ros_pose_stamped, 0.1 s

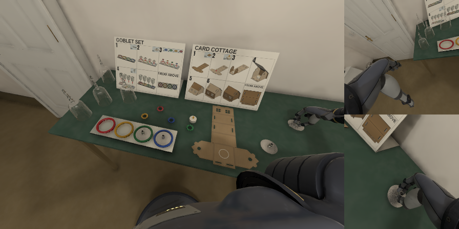R 247 -760 27, 0 0 -100, 95 -32 0, 6, tips 16 38 123, 24 59 125, 6 60 124, -10 40 62, -21 39 56. L 379 478 314, 0 0 -100, -100 0 0, 96, tips 15 12 123, 21 -106 124, 4 -106 125, -13 -107 122, -28 -104 102. Base. Head -20 51. Camera 121 -26 561, 59 -21 -78, -34 -94 0
right_pose: {position: {x: 0.2475, y: -0.7603, z: 0.0268}, orientation: {x: -0.812, y: -0.583, z: 0.000, w: 0.001}}
right_gripper: {position: 0.0061}
right_thumb: {thumb_x: 0.0156, thumb_y: 0.0381, thumb_z: 0.1226}
right_index: {index_x: 0.0238, index_y: 0.0586, index_z: 0.1246}
right_middle: {middle_x: 0.0062, middle_y: 0.0598, middle_z: 0.1239}
right_ring: {ring_x: -0.0099, ring_y: 0.0402, ring_z: 0.0624}
right_little: {little_x: -0.0208, little_y: 0.0392, little_z: 0.0563}
left_pose: {position: {x: 0.3792, y: 0.4778, z: 0.3144}, orientation: {x: 0.707, y: -0.707, z: 0.000, w: 0.000}}
left_gripper: {position: 0.0960}
left_thumb: {thumb_x: 0.0150, thumb_y: 0.0120, thumb_z: 0.1231}
left_index: {index_x: 0.0211, index_y: -0.1057, index_z: 0.1242}
left_middle: {middle_x: 0.0040, middle_y: -0.1062, middle_z: 0.1253}
left_ring: {ring_x: -0.0126, ring_y: -0.1069, ring_z: 0.1215}
left_little: {little_x: -0.0282, little_y: -0.1044, little_z: 0.1022}
base: {forward: 0.0000, left: 0.0000, turn_left: 0.000}
head: {pan: -0.350, tilt: 0.897}

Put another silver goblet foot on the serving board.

right_pose: {position: {x: 0.2492, y: -0.7552, z: 0.0428}, orientation: {x: -0.810, y: -0.587, z: 0.000, w: 0.001}}
right_gripper: {position: 0.0000}
right_thumb: {thumb_x: 0.0166, thumb_y: 0.0511, thumb_z: 0.1181}
right_index: {index_x: 0.0217, index_y: 0.0512, index_z: 0.1221}
right_middle: {middle_x: 0.0059, middle_y: 0.0519, middle_z: 0.1205}
right_ring: {ring_x: -0.0100, ring_y: 0.0404, ring_z: 0.0603}
right_little: {little_x: -0.0203, little_y: 0.0398, little_z: 0.0543}
left_pose: {position: {x: 0.3791, y: 0.4780, z: 0.3144}, orientation: {x: 0.707, y: -0.708, z: 0.000, w: 0.001}}
